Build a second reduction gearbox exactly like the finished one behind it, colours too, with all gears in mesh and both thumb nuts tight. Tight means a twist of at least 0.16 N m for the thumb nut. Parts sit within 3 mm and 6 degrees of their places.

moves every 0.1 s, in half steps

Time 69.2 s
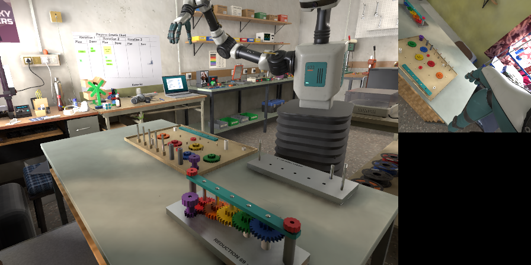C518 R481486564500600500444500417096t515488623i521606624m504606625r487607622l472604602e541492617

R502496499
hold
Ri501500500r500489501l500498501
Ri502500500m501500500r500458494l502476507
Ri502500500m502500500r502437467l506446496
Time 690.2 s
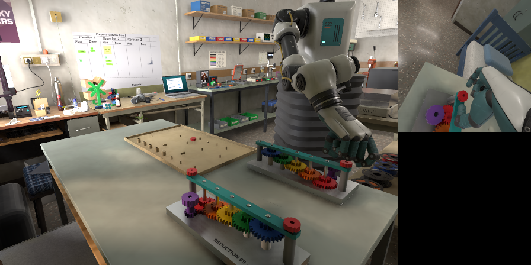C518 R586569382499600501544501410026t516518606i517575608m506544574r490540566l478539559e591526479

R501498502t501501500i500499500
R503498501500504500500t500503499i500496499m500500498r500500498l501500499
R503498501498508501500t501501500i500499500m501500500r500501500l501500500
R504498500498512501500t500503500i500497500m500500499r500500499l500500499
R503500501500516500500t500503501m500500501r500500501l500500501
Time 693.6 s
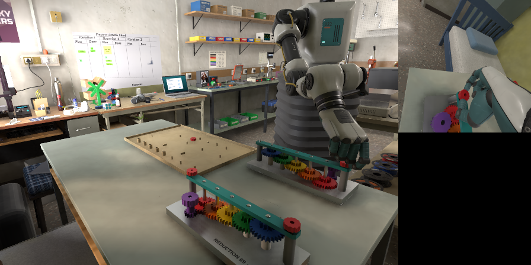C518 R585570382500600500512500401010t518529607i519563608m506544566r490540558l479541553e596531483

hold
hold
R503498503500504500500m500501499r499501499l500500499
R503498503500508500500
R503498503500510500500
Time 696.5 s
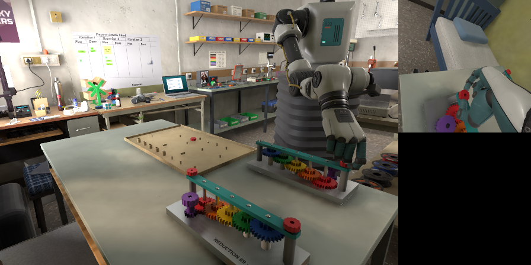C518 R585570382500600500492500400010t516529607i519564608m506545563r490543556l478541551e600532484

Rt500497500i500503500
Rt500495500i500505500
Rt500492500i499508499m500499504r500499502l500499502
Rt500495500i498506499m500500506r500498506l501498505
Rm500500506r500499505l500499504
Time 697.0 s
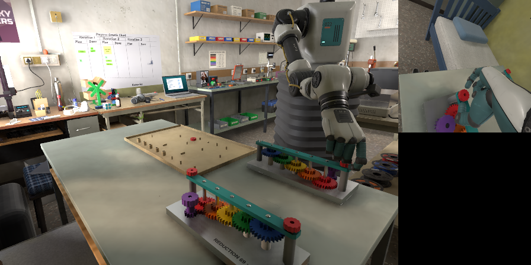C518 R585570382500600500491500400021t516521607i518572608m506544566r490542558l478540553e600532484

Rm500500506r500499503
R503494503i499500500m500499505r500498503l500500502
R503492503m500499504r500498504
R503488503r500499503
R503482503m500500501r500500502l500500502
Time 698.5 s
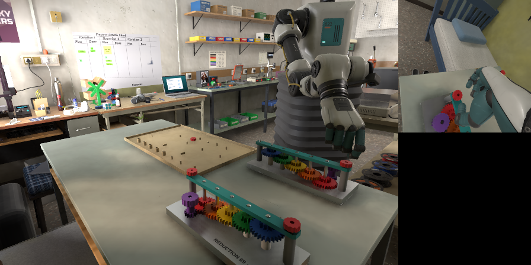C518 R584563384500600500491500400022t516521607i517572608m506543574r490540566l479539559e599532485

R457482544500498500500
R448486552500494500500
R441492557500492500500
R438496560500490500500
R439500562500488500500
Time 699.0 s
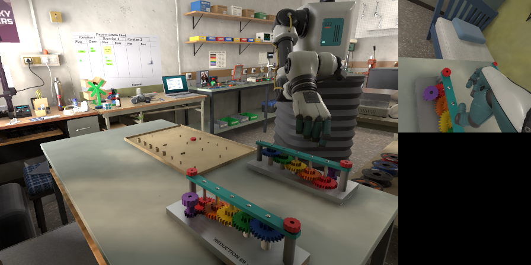C518 R570561397500600499496499400022t516521607i517572608m506543574r490540566l479539559e587539494

R439498562500488500500
R436498561502490499500
R435498562502490499500
R433498562500488500500
R435500562500488500500
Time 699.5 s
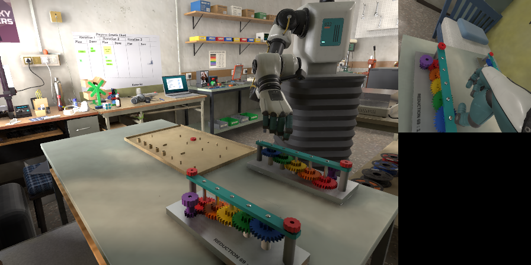C518 R553562412500600499507499400022t516521607i517572608m506543574r490540566l479539559e565542510

R435498562500490500500
R435496562500490500500
R436498561500488500500
R440502559502488499500
R439512557502488499500
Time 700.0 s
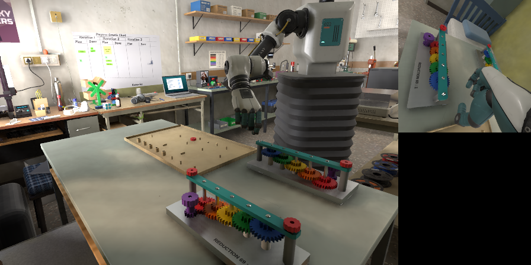C518 R536563428500600500517500401022t516521607i517572608m506543574r490540566l479539559e539530530

R440522553500490500500
R442530548499490498500
R447534544500490500500
R454528536500494500500
R463524530500496500500
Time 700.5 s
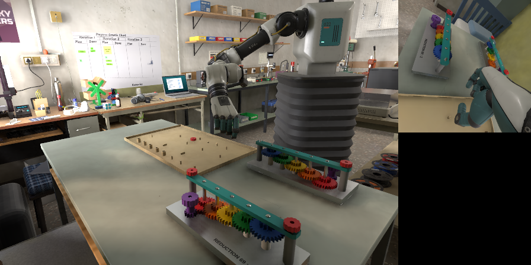C518 R522570440500600500525500403022t516521607i517572608m506543574r490540566l479539559e525513542

R475514519
R487508512
R496502506
hold
hold
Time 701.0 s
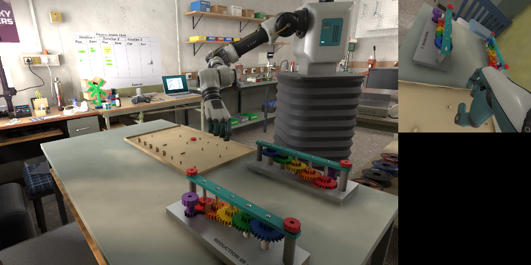C518 R518573443500600500526500403022t516521607i517572608m506543574r490540566l479539559e523510544

hold
hold
hold
R504496498
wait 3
B500500496
B500500484
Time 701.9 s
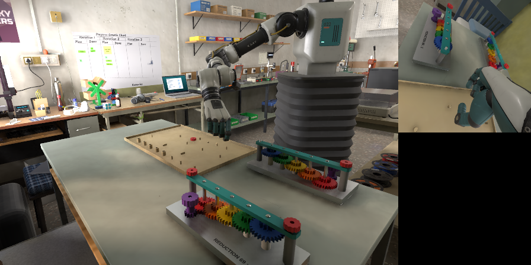C518 R517573444500600500525500403022t516521607i517572608m506543574r490540566l479539559e523510544

R503498501 B500500467
B500500451
B500500439
B500500433
B500500433
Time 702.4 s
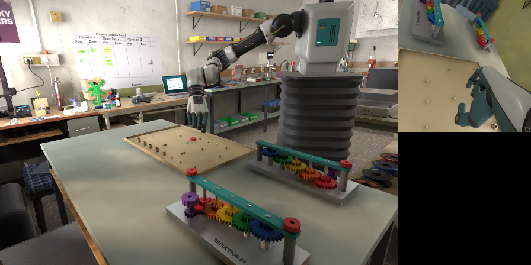C518 R499573471500600500505500400022t516521607i517572608m506543574r490540566l479539559e525510565

B500500437
B500500447
B500500462
B500500480
hold
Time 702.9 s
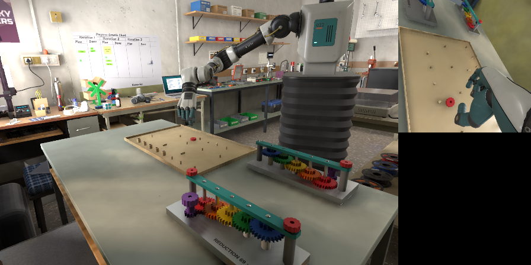C518 R491573492500600499491499400022t516521607i517572608m506543574r490540566l479539559e530510585

hold
B500500500
R502500499
R503504501
R503514501
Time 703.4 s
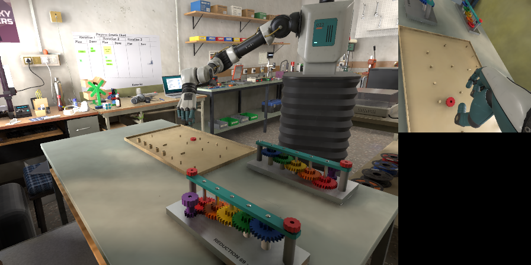C518 R490574492500600500491500400022t516521607i517572608m506543574r490540566l479539559e531511585

R503522501
R503532501500498500500
R503538503
R503540503
R503540503
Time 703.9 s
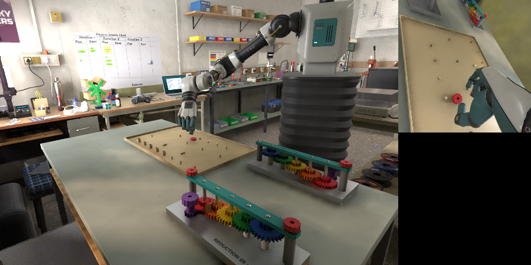C518 R491583493500600500491500400022t516521607i517572608m506543574r490540566l479539559e535519582

R503536501
R502530499
R502520499
R503510501
R503502501
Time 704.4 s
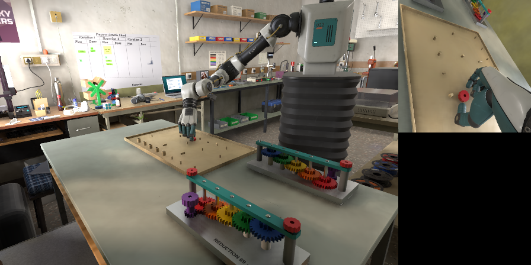C518 R491590493500600500491500400022t516521607i517572608m506543574r490540566l479539559e538524580

hold
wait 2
R502498499
R502500499
R502500499
hold
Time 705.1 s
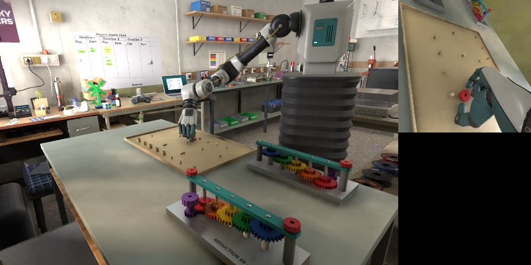C518 R491591493500600500491500400022t516521607i517572608m506543574r490540566l479539559e539525579

hold
Rt501505500i501495500
hold
Ri501495500
Rt500502500i500495500
Ri500495500
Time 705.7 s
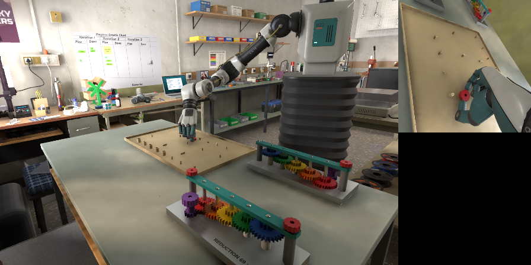C518 R491591493500600500491500400013t517526607i517565608m506543574r490540566l479539559e539525579

Rt500502500i500495500
Rt501503500i501495500
Rt500500499i500499499
Rt500503498i500497498m500500498r500500498l500501498
Rm500500497r500500497l501500497
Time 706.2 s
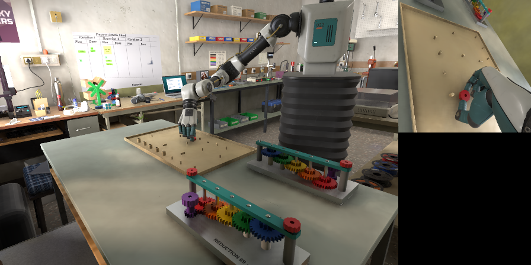C518 R491590493500600500491500400011t517528606i518563607m506543573r490540565l479539558e539525579

Rt501505499i501496499m500500497l501500497
Rt500503499i501495498m500500497r500500497l501500498
Rm500500497r500500497l500500498
Rm500500497l500500498
Rm500500497r500500497l500500498
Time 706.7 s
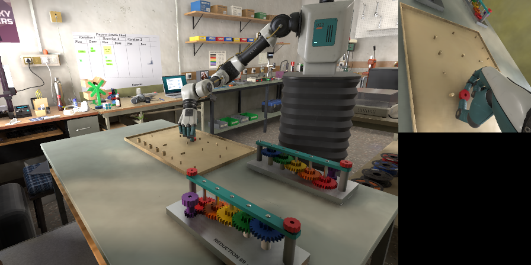C518 R491591493500600500491500400010t518529607i518563608m506543568r490540560l479539554e539525579

hold
Rm500500497r500501497l500501498
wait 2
R502496499m500501499r499501499l500501499
R502492499
R503486501
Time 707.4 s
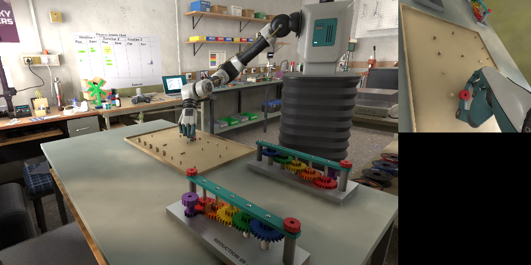C518 R491590493500600500491500400010t518529607i518563608m506544564r490542557l478541552e539525579

R503484501
R503484501
R504484498
R504476498
R504466498
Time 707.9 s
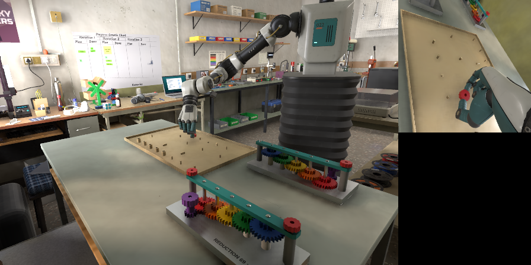C518 R491586493500600500491500400010t518529607i518563608m506544564r490542557l478541552e537522581

R508456492
R517452482500498500500
R530456468
R542462455
R548468443
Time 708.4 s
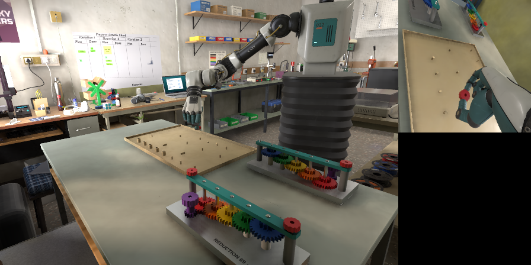C518 R497575486500600500492500400010t518529607i518563608m506544564r490542557l478541552e535520581

R550470438500498500500
R550470438
R552468442
R553468444
R554468441500498500500
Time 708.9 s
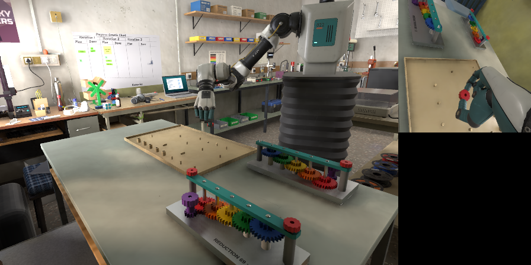C518 R510568471500600500493500400010t518529607i518563608m506544564r490542557l478541552e544533567

R553470439
R552470437
R552474437
R553476439500498500500
R557480438
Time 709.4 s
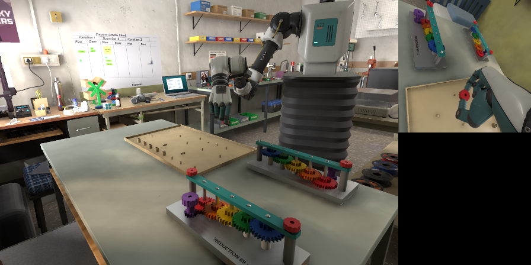C518 R523562455500600500495500400010t518529607i518563608m506544564r490542557l478541552e557542546

R559482439
R563488437
R561494438501498502500
R561496438
R557494440
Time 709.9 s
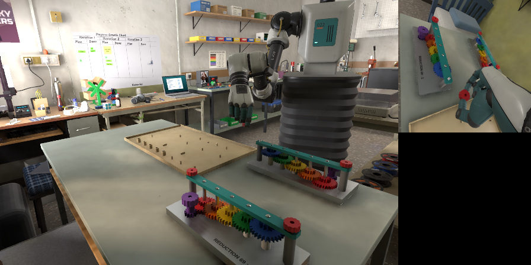C518 R538561438500600500496500400010t518529607i518563608m506544564r490542557l478541552e574544525

R550494447
R543494456500498500500
R531502470
R522512480
R513514490
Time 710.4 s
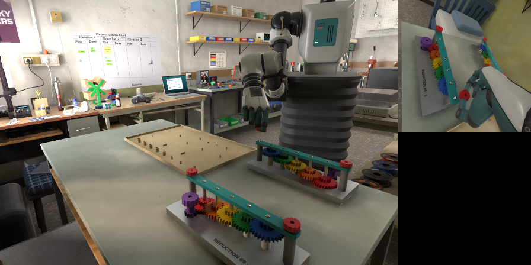C518 R546562429500600500497500400010t518529607i518563608m506544564r490542557l478541552e584542516

R506510498
R502504499
hold
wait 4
R503496503
hold
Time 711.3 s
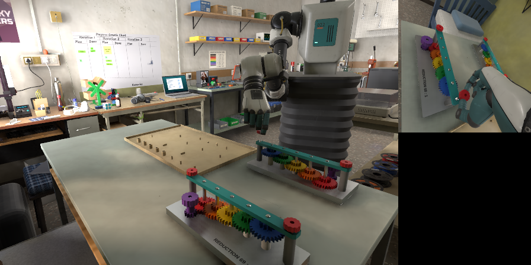C518 R546564429500600500497500400010t518529607i518563608m506544564r490542557l478541552e584542516

hold
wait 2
R502500504
R502504504
R502508504
R503512501499500503500
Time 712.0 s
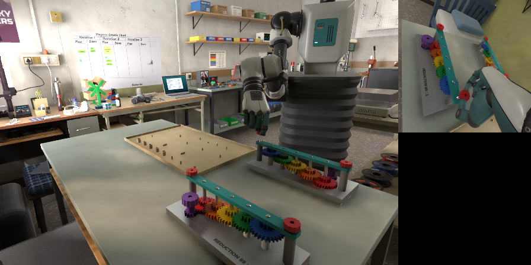C518 R546565429500600500497500400010t518529607i518563608m506544564r490542557l478541552e584543516

R503512501
R503508501
R503502501
R503500501
hold
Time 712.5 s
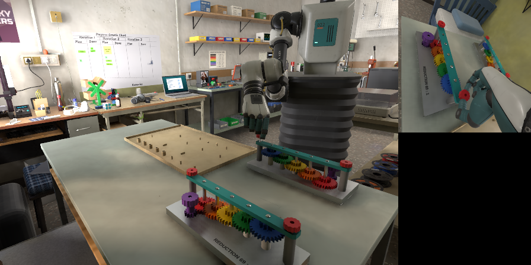C518 R546567429499600500497500400010t518529607i518563608m506544564r490542557l478541552e585543517

hold
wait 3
R504498500
hold
R503500501
hold
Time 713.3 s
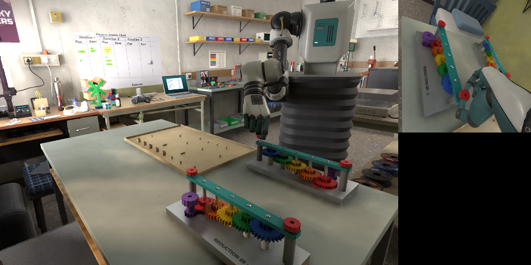C518 R546568429499600500497500400010t518529607i518563608m506544564r490542557l478541552e585543517

R503500501
R503500501
hold
hold
R503498501
R501500502
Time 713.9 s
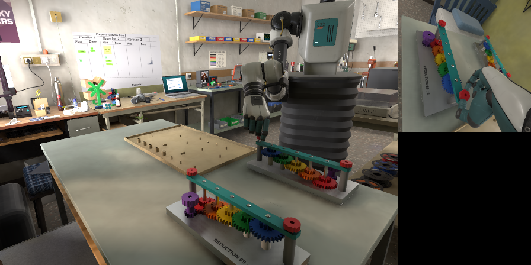C518 R546569429499600500497500400010t518529607i518563608m506544564r490542557l478541552e585543518

hold
hold
R503498501
hold
R503500501
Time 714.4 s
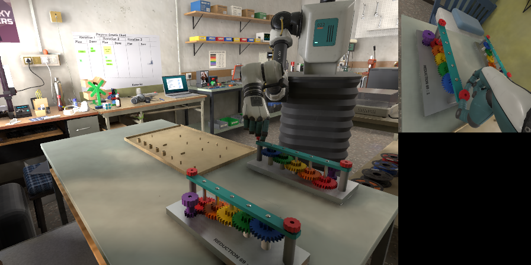C518 R546569429499600500497500400010t518529607i518564608m506544564r490542557l478541552e585543518

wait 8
Rt500504499i500496499m500500501r500500501l500500501
Rt500499500i500503500m500500502r500500502
Rt500497500i500505500m500500503r500499502l500499502
Rt497498500i504504500r500499502
Rt492500500i509500500m500500502r500500502l501499502
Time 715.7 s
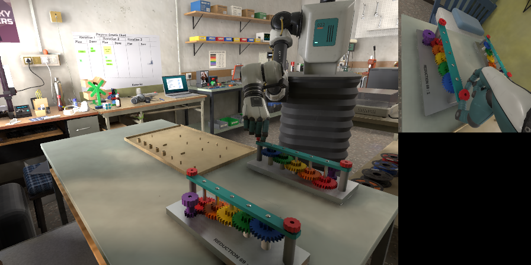C518 R546569430499600500497500400015t517527607i519568608m506544567r490541559l478540553e585544518

Rt488502500i512497500m500500502r500500502
Rt488503500i509495500m500500502r500500502l501500502
Rt494504500i504495500m500500502
Rt501506499i499493499r500500501
Rt505508499i496492498r500500501
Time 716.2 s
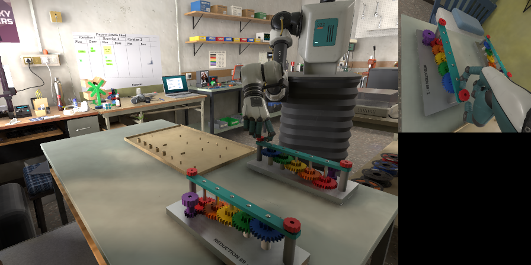C518 R546569429499600500497500400007t504531607i530562608m506544570r490541562l479540556e585544518

Rt506506499i496494498m500500501
Rl500500501
Rt506503499i496496498r500500501
Rt506503498i495496497
Rt507503498i494497497
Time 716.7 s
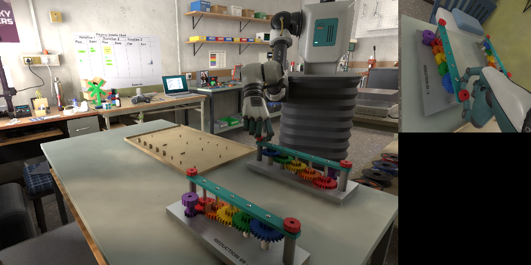C518 R546569429499600500497500400005t508532607i527561609m506544570r490541563l479540557e585543518

Rt508503497i493496497
Rt509503497i494495497
Rt508503497i495494497
Rt507504497
Rt503498499i498499499m500500501
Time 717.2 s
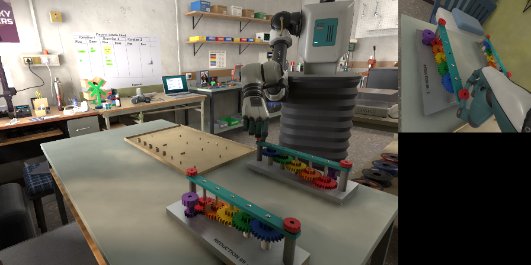C518 R546569430499600500497500400009t517530607i518565608m506544570r490541563l479540557e585544518

Rt502497500i499502500
Rt502497500i500504500
Rt499498500i501503500
Rt493499500i506501500
Rt488501500i511498500
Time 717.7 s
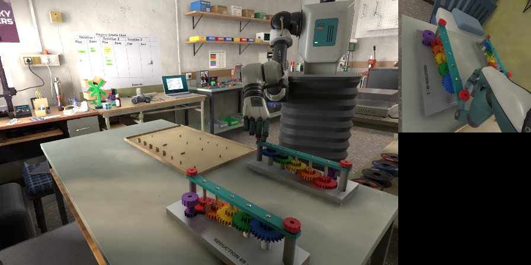C518 R546569429499600500497500400015t517526607i519568608m506544571r490541563l479540557e585544518

Rt486503500i512495500
Rt491504499i507495499
Rt498506499i502494499
Rt503507499i497493498
Rt505508499i496492498
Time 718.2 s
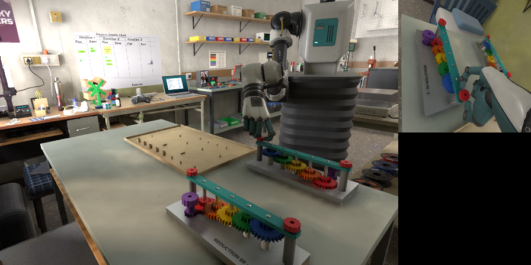C518 R546569429499600500497500400005t505533606i530560607m506544571r490541563l479540557e585544518

Rt505504499i496495498
Rt505503499i496496498
Rt506503499i495496498
Rt507503498i494497497
Rt508502498i494496497
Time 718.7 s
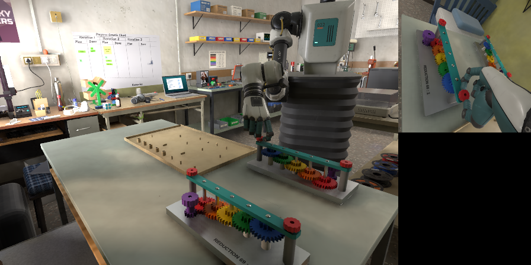C518 R546569429499600500497500400006t508532607i526562609m506544571r490541563l479540557e585543518

Rt509503497i494495497
Rt508503497i495494497
Rt507503497
Ri498493497
Rt503498499i499500499
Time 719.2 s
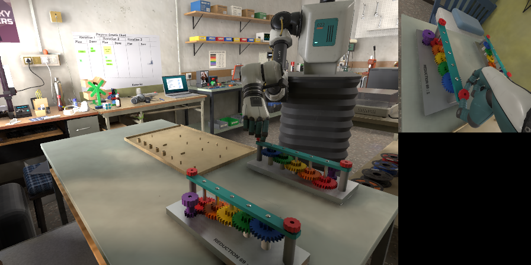C518 R546569430499600500497500400009t518530607i518564608m506544571r490541563l479540557e585544518

Rt502497500i499504500
Rt501497500
Rt496498500i504502500
Rt490500500i510499500
Rt486502500i513496500
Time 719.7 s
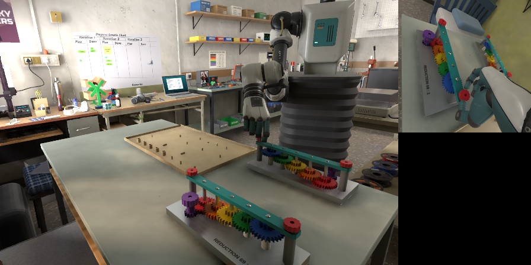C518 R546569429499600500497500400015t515526607i522568608m506544571r490541563l479540557e585544518

Rt488504500i509495500
Rt495505500i504494499
Rt501507499i498493498
Rt505508499i496492498
Rt506505499i496494498
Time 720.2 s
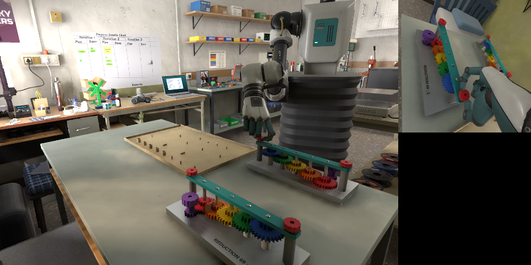C518 R546569429499600500497500400004t505533607i530560608m506544571r490541563l479540557e585544518

Ri496496498
Rt506503498i495496497
Rt507503498i495496497
Rt508503498i494496497
Rt508503497i493496497
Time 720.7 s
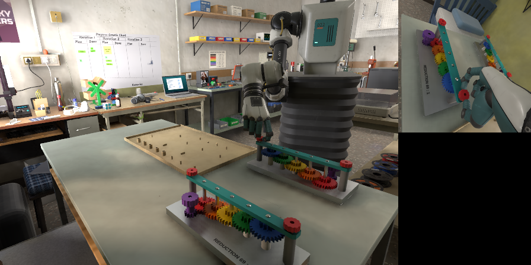C518 R546569430499600500497500400007t510532608i526563609m506544571r490541563l479540557e585543518

Rt508503497i493495497
Rt507503497
Rt506504497
Rt503498499i499499499
Rt502497500i499502500
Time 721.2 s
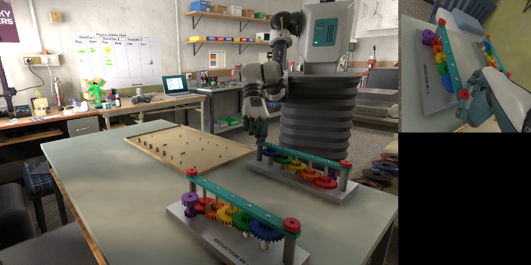C518 R546570429499600500497500400010t518529607i518564608m506544571r490541563l479540557e585544518

Rt501497500i499504500
Rt498498500i502503500
Rt492499500i507501500
Rt487501500i512497500
Rt487503500i512496500
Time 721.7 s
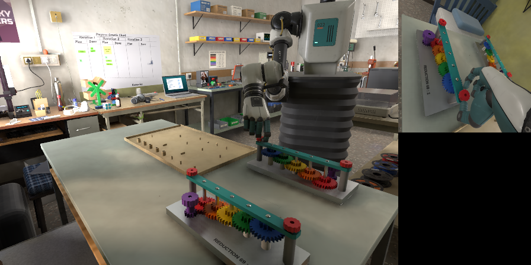C518 R546569429499600500497500400014t511527607i524567608m506544571r490541563l479540557e585544518

Rt492505500i506495500
Rt499506500i500494499
Rt504508499i496492498
Rt505507498i496492497
Rt505504499i496495498
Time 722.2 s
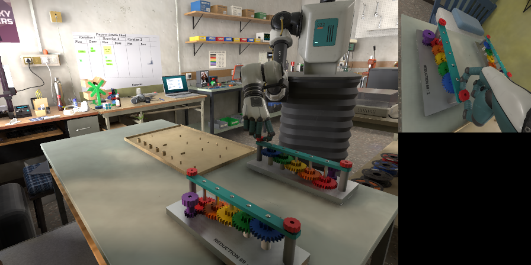C518 R546569429499600500497500400004t506533607i529560608m506544571r490541563l479540557e585544518

Rt506503499
Rt507503498i495496498
Rt507503498i494497498
R503498501t508503497i494496497
Rt509503497i494495497
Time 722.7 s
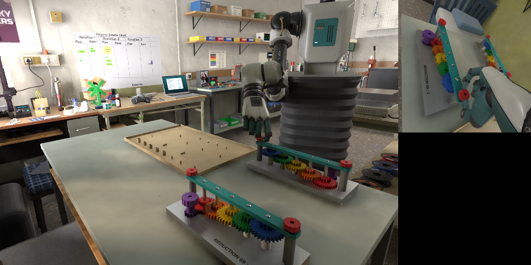C518 R546569430499600500497500400007t511532607i524564609m506544571r490541563l479540557e585544518

Rt509503497i495494497
hold
Rt505504497
Rt502498499i499501499
Rt501496499i499504499
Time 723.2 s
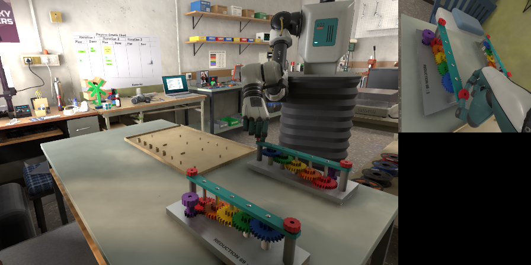C518 R546570429499600500497500400010t519529607i518565608m506544571r490541563l479540557e585544518

Rt500497500
Rt495498500i505502500
Rt489501500i511499500
Rt486503500i513495500
Rt489504500
